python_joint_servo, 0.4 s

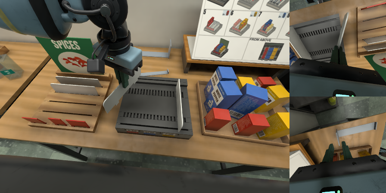R joints 132 71 -99 73 93 -94 93, 511 -577 952, 0 0 -100, -100 2 0, 26. L joints 142 28 -102 110 -71 83 52, 445 91 986, 0 0 -100, 43 90 0, 2. Torso joints 379. Base. Camera 197 6 1271, 58 5 -81, 8 -100 0
right.servo_j([2.302, 1.235, -1.727, 1.271, 1.621, -1.648, 1.619])
right.gripper.move(0.026)
left.servo_j([2.470, 0.497, -1.772, 1.914, -1.246, 1.455, 0.913])
left.gripper.move(0.002)
torso.move(0.379)
base.move(0.000, 0.000, 0.000)

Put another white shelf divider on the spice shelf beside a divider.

right.servo_j([2.294, 1.235, -1.730, 1.270, 1.623, -1.641, 1.618])
left.servo_j([2.474, 0.320, -1.787, 1.804, -1.212, 1.412, 1.255])
left.gripper.move(0.000)
torso.move(0.382)
